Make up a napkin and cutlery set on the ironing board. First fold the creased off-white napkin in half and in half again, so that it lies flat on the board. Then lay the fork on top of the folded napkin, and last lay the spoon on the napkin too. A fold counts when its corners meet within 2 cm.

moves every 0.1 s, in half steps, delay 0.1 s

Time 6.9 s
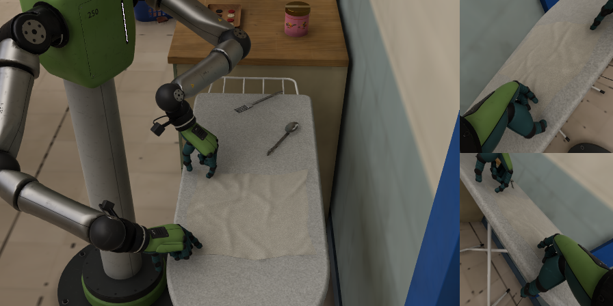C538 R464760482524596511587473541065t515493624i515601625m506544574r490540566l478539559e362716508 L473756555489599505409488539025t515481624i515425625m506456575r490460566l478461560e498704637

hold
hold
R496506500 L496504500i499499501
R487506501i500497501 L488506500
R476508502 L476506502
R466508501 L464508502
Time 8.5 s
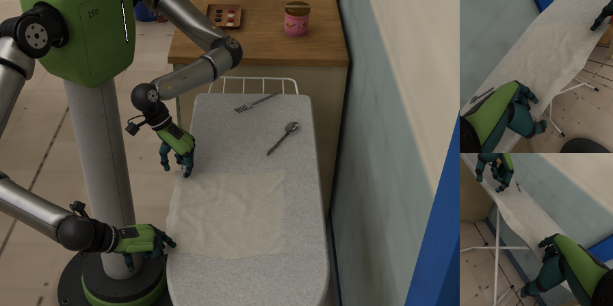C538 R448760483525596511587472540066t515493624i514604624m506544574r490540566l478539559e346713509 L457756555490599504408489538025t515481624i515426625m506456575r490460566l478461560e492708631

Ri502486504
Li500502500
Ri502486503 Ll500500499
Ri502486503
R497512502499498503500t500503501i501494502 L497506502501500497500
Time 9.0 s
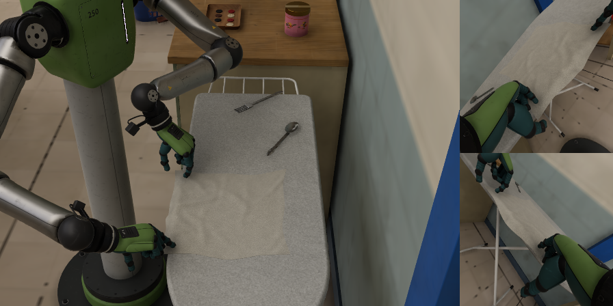C538 R448760483526596511587472540065t515493624i515602625m506544574r490540566l478539559e346713509 L457756555489599504408489539025t515481624i515426625m506456575r490460566l478461560e492708631

R497514502502496499500t500509501i500490502m500500498r500500498l501500499 L495510503496500489500
R498514501505498497500t500514502i500486503m500500497r500500497l501500497 L494512501495500482500i500501500
R502516503504498495500t500517501i501481503m500500497r500500497 L492512502494500481500
R501518502503498494500t500509501i501486503m500500497r500500497l501500497 L494512501493500479500t500498500i500502500r500500499
R499520503505500493500t500507500i501486502m500500497r500500497l501500498 L497512502493500479500t500493499i500506499m500500498r500499498l501500499
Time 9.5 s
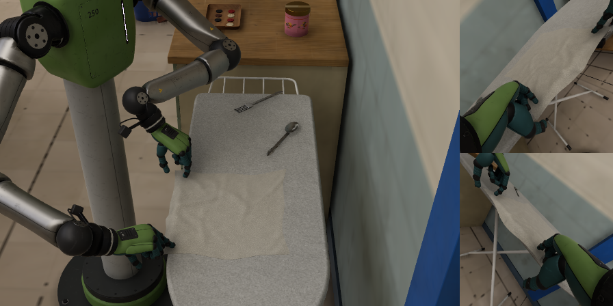C538 R449760483532594515585465540046t515509626i514596626m506544571r490540563l479539557e347715510 L457757556504600499408504539025t515481624i515426625m506456575r490460566l478461559e491708629

R499520503505500493500t500501500i501489502m500500497r500500497l500500498 L497514502493500479500t501489498i501511498m500500497r500500497l501500497e485518497
R502520503505500493500t500503500i501487502m500500497r500500497l500500498 L497514502493500479500t500489498i501512498m500500497r500500497e479532500
R502520503505500493500t500500499i501490501m500500497r500500497l500500498 L497514502493500479500t500495499i501508499m500500497r500500497l501500497e477536504
R503520505505500493500t500502500i501489501m500500497r500501497l500501498 L497514502493500479500t499507502i499497501m500500502r500500502l500500502e477536504
R505520504503498494500t500499500i501492501m500500497l500501498 L497514502493500479500m500500502r500500502e476534507
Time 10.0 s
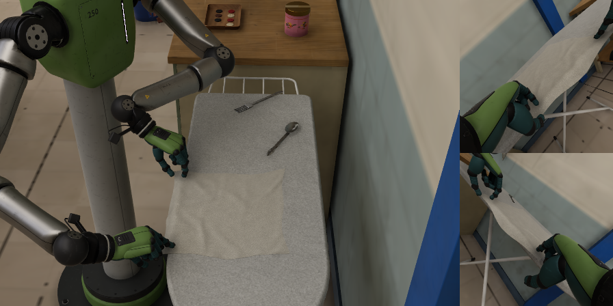C538 R450761484542588520580453538040t515513626i515591627m506544566r490540559l479540553e347719513 L457758556524597490411526537011t516470622i516432624m506456571r490460562l479461556e486713628

R505520504503498494500t500503500i501489500m501500497 L498514501493500479500e476534507
R506520506505500493500t500499499i501494499m500501498r500501499l500501499 L502514499492500477500t500501500i500498501m500500502r500500502l500500502e477532508
R507520508505500493500t500493499i500502499m500501500r499502500 L502514499492500477500l500500501e470548520
R508518507505500493500m500500502l500500501 L502514499492500477500t500496500i500501500r500500501e463558528
R508512507505498493500t500497499i501497499m500499503r500500502l501500502 L503512501493500479500t501492499i501507499m500500499r500499498l500500499e466548526
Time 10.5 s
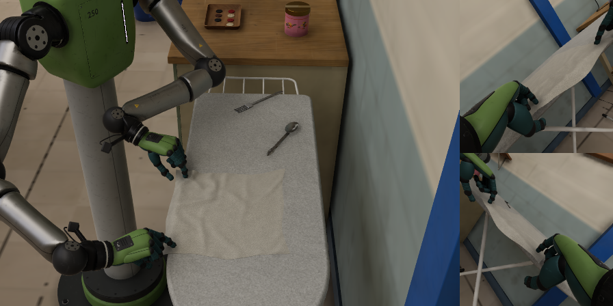C538 R452762485552582524574443535042t515510625i514590627m506545563r490542557l478541551e349724516 L457760555543588482419547534020t515477624i515427626m506457574r490460566l479461560e480723630

R507508505504498491500t500501499m500499503l501499502 L503512501493500479500t501488498i501511498m500500497r500500497l501500497e473534518
R507506505504500491500t500502500r500499502l501499502 L503512501490500478500t501494499i501507499r500500497e477528516
R507504505506500490500t500504500i501494500 L501514502490500478500t500497499i501506499m500500497r500500497l501500497e476528514
R507502505506500490500t500505500i501494500m500500501r500500501l500500501 L501514502492500477500i501506499m500500497r500500497e476526514
R506502503505500488500 L503514501493500479500m500500497r500499498l500499498e476526514
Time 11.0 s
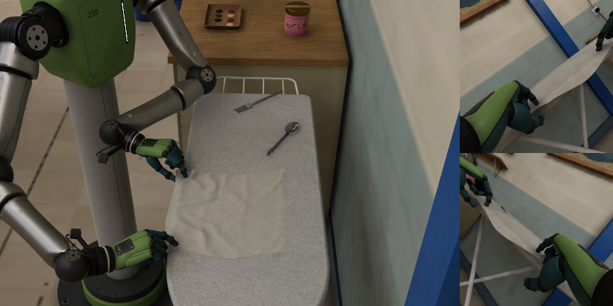C538 R454763486560575528568434532039t515511625i515585626m506544567r490541560l479540554e352728518 L458761555561575474431566529009t516467623i515431625m506457571r490460562l479461556e472732635

R506500503505500488500t500505499i500494499m500500501 L503512501493500479500m500499498e477524516
R507496505505500493500t500506499i500493499 L504508500495500482500e480520514
R505488509t500508499i500491499 L503498498e487514510
R500484509501498497500t500499500i500499500m500500507r500499506l500499505 L502490496t500499500i501506499r499499499e492510509
R498488508501500497500t500503500i500496500 L501490497500500500500t500497500i500506499m500500499e492508507
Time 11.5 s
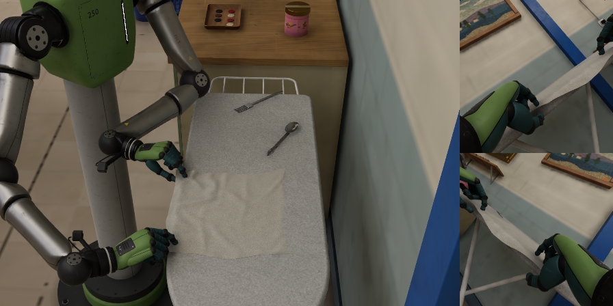C538 R456761488565570531563428530025t515520624i515576625m506544568r490541560l479540555e354730520 L459761555570565471440576525007t516467622i516434624m506456568r491459561l479460555e467738638

R498492508502500496500t500507501i500492501m500500505 L497492499499500498500t500496499i500505499m500500498r500499498l500500499e490508506
R495492507502500496500t500510500i500489500 L495492498t499502502i499498502m500500507r500501506l500501505e490510506
R496492505502500495500t500510500i500488500 L496492498499500498500t499502502i499498502e490508506
R497492502502500495500t500501499i500497499 L497492499t499501502i499500502e490508506
R498494501502500496500t500505499i501493499m500500499r500500499l501500499 L498492501499500498500t500497500i500504500m500500502e491510508
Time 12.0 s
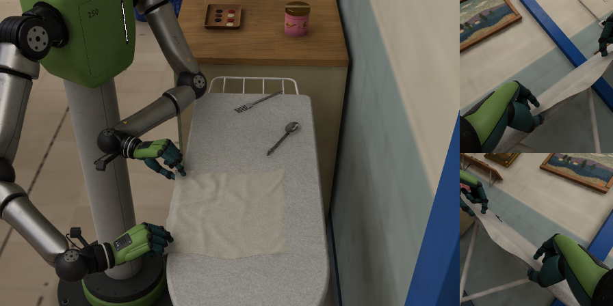C538 R455758490567567532560425529011t515529624i515564625m506544574r490540566l478539559e352731521 L458758554571564470441577525006t515467624i515436625m506456574r490460565l479461559e465740640

R497494499502500496500t499502500i500496500m499500500r499500500l501500500 L497494502t500496500i501506500e490510510
R497498499502500496500t500502501i500497501m500500501 L498498501499500498500t500495500i501506500e489510509
R496502498502500496500t500502501i500497501m500500501r500500501l500500501 L498500501i501505500e489510509
R497504499502500496500t500504500i500495500 L499502503499500498500t500496500i501506500e491508508
Rt500505500i501494500 Lt500496500i501506500
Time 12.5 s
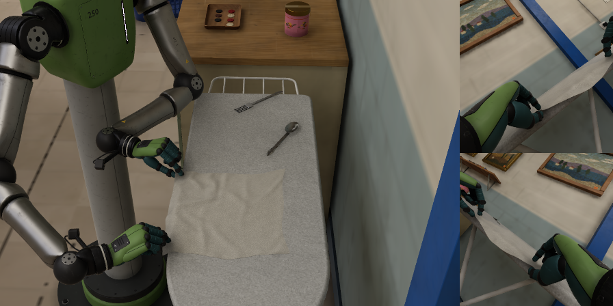C538 R454758489570563533557423527006t515531625i516560626m506544575r490540566l479539560e352731522 L458757554572563470442578524000t515462624i516444626m506456574r490460566l479461560e462742642

Rt500505500i501493500 L500502500t500496500i501506499
Rt500504500i501494500 Lt500495500i501507498
Rt500505500i501493499 Lt500494500i500503499
Rt500505500i501494498 Lt501490497i501509497m500500499r500500499l500500499
Rt500505500 Lt502483493i502515494m500500497r500500497l501500497
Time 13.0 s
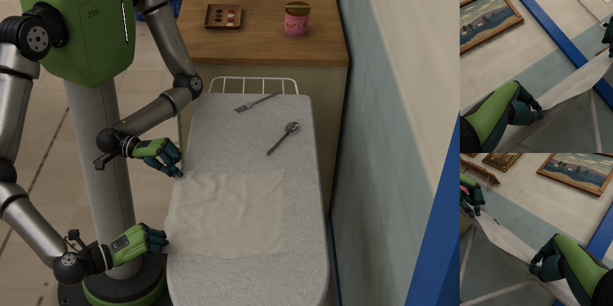C538 R454758489570563534557422527000t515537625i517552626m506544575r490540567l479539560e352732522 L458757554572562470443578524000t514462626i517448626m506456574r490460566l479461560e461743643

Rt500507500 Lt503478491i504521491
Rt500508499i499500500 Lt503476491m500500497r500500497
Ri500499500 Lm500500497r500500497l501500497
Rt501510496i501491497m500500499r500500499l500500499 Lm500500497
Rt502516494i503483494m500500497r500500497l500500497 Lm500500497r500500497
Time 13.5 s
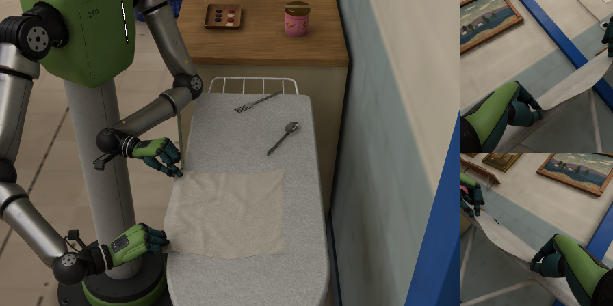C538 R454758489570563534557422527000t514541626i516554626m506543575r490540567l479539560e352732522 L458757554572562470443578524000t514462626i517449626m507456570r490460562l479461556e461743643

Rt503520491i504479491l501500497 Lm500500497r500499497l500500498
Rm500500497r500500497 Lm500500497l500500498
Rt502521492m500500497r500500497l501501497 Lm500500497r500499497l500499498
Rm500500497r500500497 Lm500500497
Rm500500497r500500497 Lr500499498l500499499
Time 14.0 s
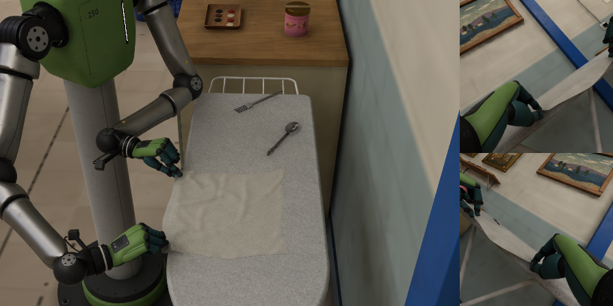C538 R454758489570563534557422527000t515540625i516552626m506544570r490540562l479540556e352732522 L458757554572562470443578524000t514462626i517449626m507456565r490459558l479460552e461743643

Rm500500497r500500497l500500498 Lm500499498l500499499
Rm500500497l500500498 Lr499499499
Rm500500497r500501497l500500498 Lr499499499l500499499
Rm500500497l500501498
hold
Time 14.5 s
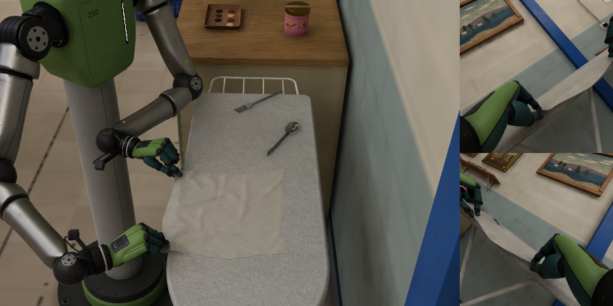C538 R454758489570563534557422527000t515541625i516553626m506544565r490541558l479540552e352732522 L458757554572562470443578524000t514462626i517449626m507455563r490458556l478459551e461743643

Rm500501498r499501499 Lr500499500
Rl500501499
R500498500r499501499 L500498500
R500492500498500501500r500501499 L500494500501500502500e496504505
R501484502498500504500r500502499 L503484501502500503500e494508510
R502468503496500509500 L508466502505500509500e500504512
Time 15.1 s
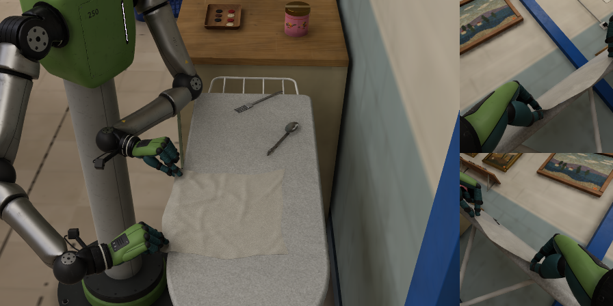C538 R454757489570564533557423528000t515541625i516553626m506545563r490542556l478542551e351732522 L458757554572563470442577525000t514462626i517449626m507455563r490457556l478458551e461743643

R502448508493500516500 L515448505506502515500e520492503
R504428511490500519500 L523430508507504521500e536482498
R506416515489502525500 L532416507511504524500e536478495
R504412516490506527500 L536412507512506525500e534478492
R503418517492512526500 L539418508511510524500
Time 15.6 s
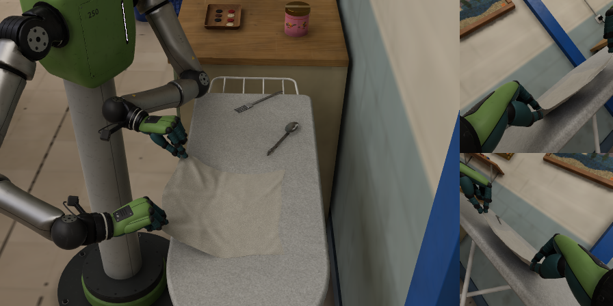C538 R455740492557577527570437533000t514541625i516553626m506545563r490543556l478542551e343721515 L463740556559577474430564532000t514462626i517449626m507455563r490457556l478458551e466741644

R503428517492520523500 L540426505512512521500
R500436516496526521500e458410471 L539434503512514516500
R497442515496530518500 L538440502511516515500
R498444517498532517500 L539444501508518514500
R499446519498532517500 L539444501509518516500e534472495
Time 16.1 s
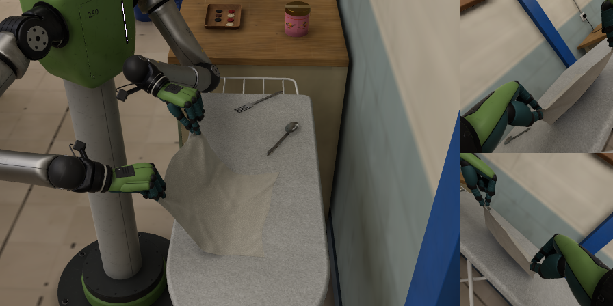C538 R455722496544589511587454518000t514541625i516553626m506545563r490543556l478542551e333698507 L473722557541588476426547548000t514462626i517449626m507455563r490457556l478458551e475735642

R498446517498532517500 L539444501511518515500e534468490
R498444517498532517500 L541444500510518513500e531468489
R500442521498532517500 L543442499508518514500e534462490
R504438528498530517500 L548438500510520513500e559438499
R505432534500530516500 L556432501511522512500e583412513
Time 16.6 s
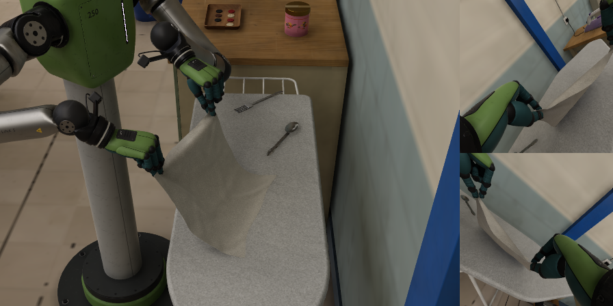C538 R454707501531595499595469492000t514541625i516553626m506545563r490543556l478542551e332684503 L483707557524595479430532564000t514462626i517449626m507455563r490457556l478458551e483726640

R505426545502528515500 L565428502511526512500e589394527
R506424554503526517500 L570424502511528512500e583388536
R509426560504526516500 L572424501510528510500e563400533
R508432562503526514500 L572430498509528508500e538424518
R507446565502526512500 L568446491508532507500
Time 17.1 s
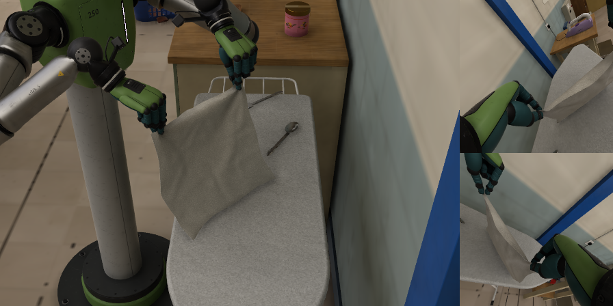C538 R455687515517598495593482467000t514542625i516552626m506545563r490543556l478542551e353689498 L501687557511598486446518582000t514462625i517449626m507455563r490457556l478458551e504700646

R508460567502526508500 L564462487506534506500
R509474573503528505500e595460497 L561476482502534503500
R508486574502530503500e582442499 L556488477500534500500
R508496574499532503500e581436505 L546496476499532498500
R509504573500532500500e578428511 L538504478499530498500
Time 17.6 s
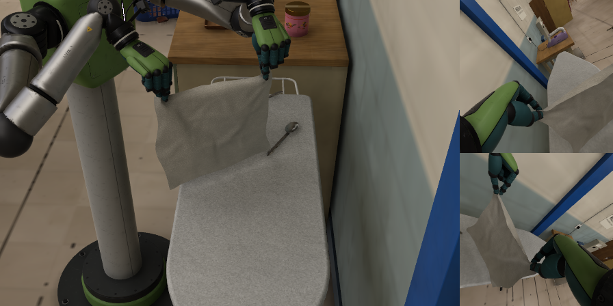C538 R457679533511599493581487443000t514541625i516552626m506545563r490543556l478542551e380681496 L517679552504599488473512596000t514462625i517449626m507455563r490457556l478458551e508690646

R509512568500532500500e562408513 L530512483499526498500
R506520559501532502500e548400516 L521520484497522499500
R504530535500526500500e531432514 L510532478497516499500
R502540508500518500500e508470507 L507542468496506500500
R499542473499510498500e470484492 L503544452492496498500
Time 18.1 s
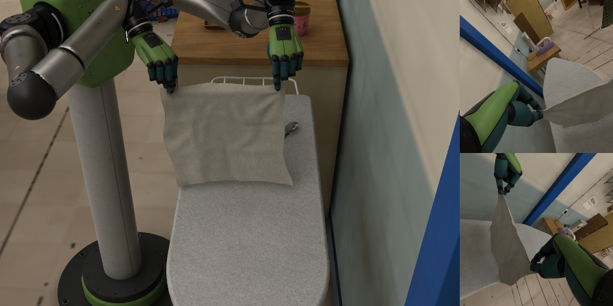C538 R459685548509599490563487424000t514541625i516553626m506545563r490543556l478542551e395659500 L522685547501599486493514599000t514461625i517449626m507455563r490457556l478458551e507689644

R495540447496506498500e436482484 L499540438486486496500
R493534428495502496500e413484480 L494534425482480496500
R495532418495500496500e411504481 L494532421479476496500
R494540416495500496500e418526485 L494538421478474494500
R494554421495502496500 L495550422478476494500
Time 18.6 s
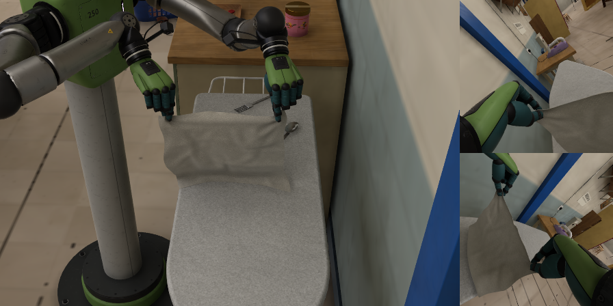C538 R458695531511598486559482422000t514541625i516552626m506545563r490543556l478542551e380656496 L522695528507596473479528593000t514461625i517449625m507455563r490457556l478458551e501696637

R495566427495504496500 L496562429480478493500
R496576429496504498500 L495572431481478490500
R494580430496504498500 L495574434481478490500e463536475
R495578431496504498500 L494572437482480492500e475516477
R495572438496504498500 L495566443484482493500e480502477
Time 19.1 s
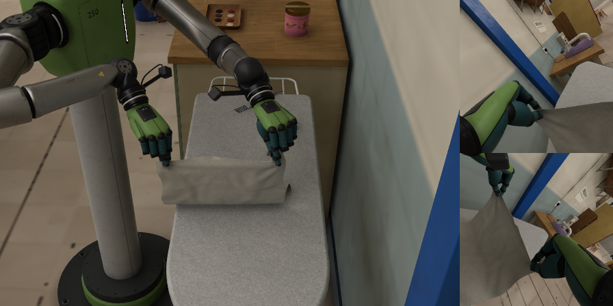C538 R457714511513598482556478420000t514541625i516552626m506545563r490543556l478542551e365667494 L521712508520589459463546581000t514461625i517449625m507455563r490457556l478458551e491706629

R495562447 L497554451486484492500e481498474
R497544463499502498500 L498538464490488494500e483498478
R498526476499502498500 L500524479494492497500e487500485
R499512489 L500510491
hold
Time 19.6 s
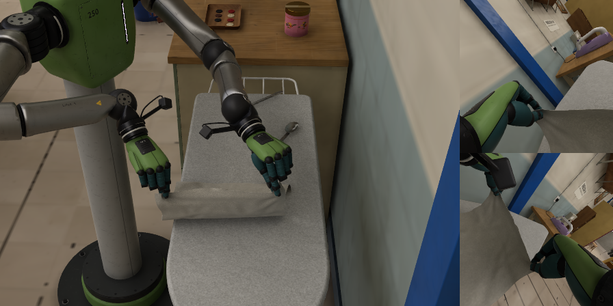C538 R457726501514597481554476419000t514541625i516552626m506545563r490543556l478542551e359672495 L520723498529584453457555572000t514461625i517449625m507455563r490457556l478458551e486706623

hold
hold
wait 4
R498492505 L501492506501502502500
R496480514 L502482515504506502500e528480516
R497464527501498502500 L501466527508510502500e546460529
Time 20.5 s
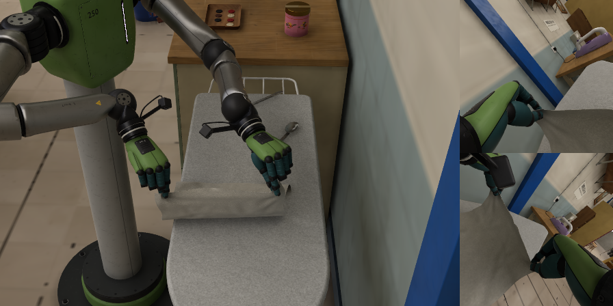C538 R456725502514597480554476419000t514541625i516552626m506545563r490543556l478542551e359672495 L520722499528584454457554572000t514461625i517449625m507455563r490457556l478458551e487706623

R498450538501496502500 L500452537512514505500
R500436548504494502500 L502440547516520507500
R499428556504494502500 L501432555519522510500
R499424558502494503500 L500428557521522509500
R496426558502496503500 L500428557521524509500
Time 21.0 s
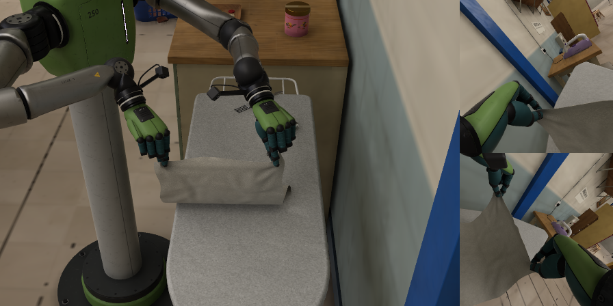C538 R456709514513598483557478421000t514541625i516552626m506545563r490543556l478542551e362668495 L520708511517591462467541585000t514461625i517449625m507455563r490457556l478458551e499695632

R497434559505496504500 L501434559518522508500
R500440560505498504500 L501440562517520506500
R499448563505498504500 L501448562516520505500
R499454563505500504500e554460511 L499452563515520503500
R501460562505500504500e555452515 L502456564515518503500
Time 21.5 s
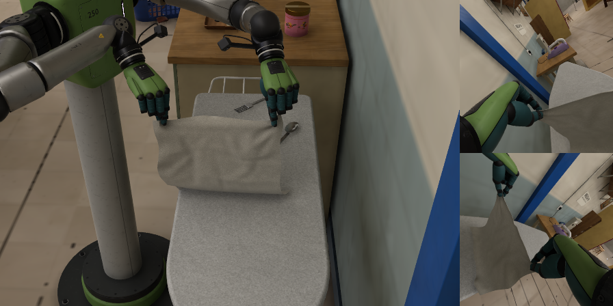C538 R455693530511599487560483422000t514541625i516552626m506545563r490543556l478542551e374660495 L520693527506597475482526595000t514461625i517449625m507455563r490457556l478458551e507683641

R502460564505500504500e550438520 L503460565515516503500
R500466557505500504500e541434523 L500464557513516502500
R499470547e531440522 L498468549511514503500
R499478535502500503500e520454519 L500476537508510502500
R499488523e510468513 L501486522505506502500
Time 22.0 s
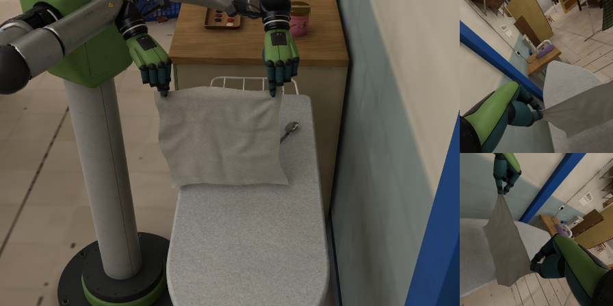C538 R456683545508599490560487421000t514541625i516552626m506545563r490543556l478542551e386644500 L519683542501599485495515599000t514461625i517449625m507455563r490457556l478458551e511677648

R499494510 L501494511
hold
R500500500
hold
hold
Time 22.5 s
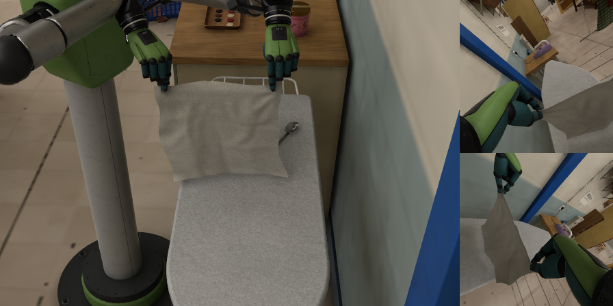C538 R455682548507599490560488421000t514541625i516552626m506545563r490543556l478542551e387640502 L520682544501599487496513599000t514461625i517449625m507455563r490457556l478458551e511675650

hold
hold
hold
hold
hold
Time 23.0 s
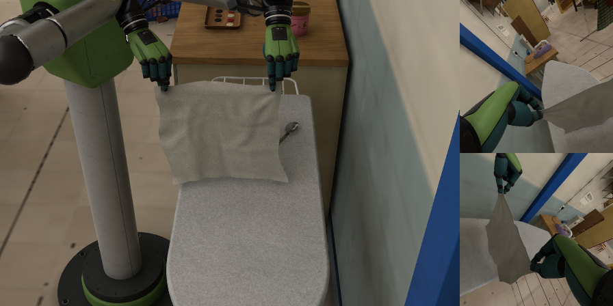C538 R456682548507599490561488421000t514541625i516552626m506545563r490543556l478542551e387640502 L520682544501599487496513599000t514461625i517449625m507455563r490457556l478458551e511675650

hold
hold
hold
hold
hold
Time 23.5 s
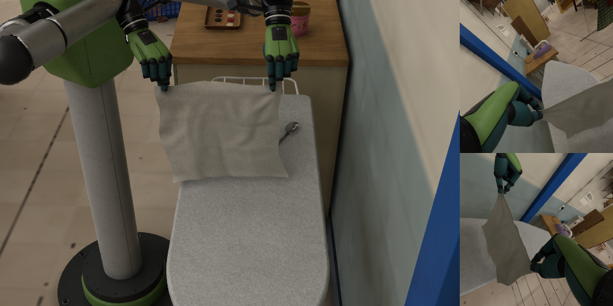C538 R455682548507599490561488421000t514541625i516552626m506545563r490543556l478542551e387640502 L520682544501599487496513599000t514461625i517449625m507455563r490457556l478458551e511675650

hold
hold
hold
hold
hold
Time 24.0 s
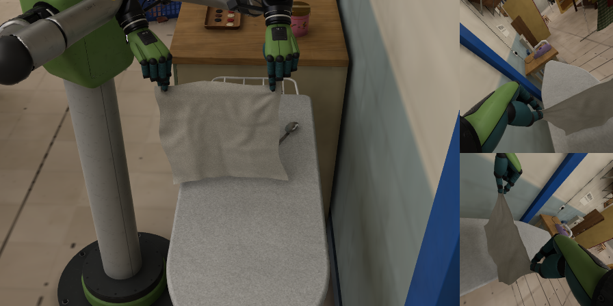C538 R455682548507599490561488421000t514541625i516552626m506545563r490543556l478542551e387640502 L520682544501599487496513599000t514461625i517449625m507455563r490457556l478458551e511675650

hold
hold
hold
hold
hold
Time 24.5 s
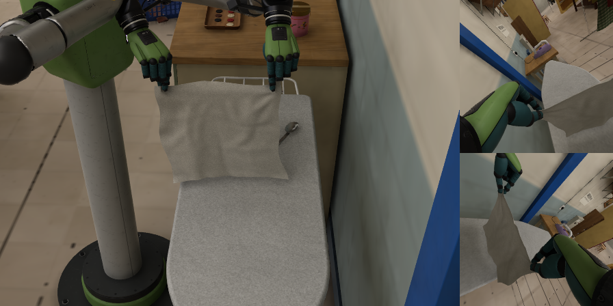C538 R455682548507599490560488421000t514541625i516552626m506545563r490543556l478542551e387640502 L520682544501599487496513599000t514461625i517449625m507455563r490457556l478458551e511675650

hold
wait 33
R499502507e503490505 L500500509
R501502518e510480510 L501502518
R501504534e520468519 L501506534
R500510541e528460525 L501512543
